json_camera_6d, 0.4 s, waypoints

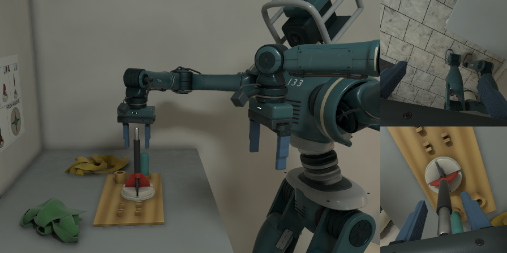R -169 55 1234, -2 97 26, -100 -4 9, 53. L 168 62 854, -1 97 25, -30 -24 92, 110. Base. Camera 1401, 1 -97 -25
{"right": {"position": [-0.169, 0.055, 1.234], "rotation": [-0.096, 0.253, -0.963, -0.995, -0.042, 0.088], "gripper": 0.053}, "left": {"position": [0.168, 0.062, 0.854], "rotation": [-0.953, 0.063, -0.296, -0.302, -0.244, 0.922], "gripper": 0.110}, "base": [0.000, 0.000, 0.000]}

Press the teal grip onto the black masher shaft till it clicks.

{"right": {"position": [-0.167, 0.052, 1.246], "rotation": [-0.087, 0.253, -0.964, -0.996, -0.040, 0.080], "gripper": 0.054}, "left": {"position": [0.168, 0.062, 0.854], "rotation": [-0.953, 0.063, -0.296, -0.302, -0.244, 0.922], "gripper": 0.110}, "base": [0.000, 0.000, 0.000]}
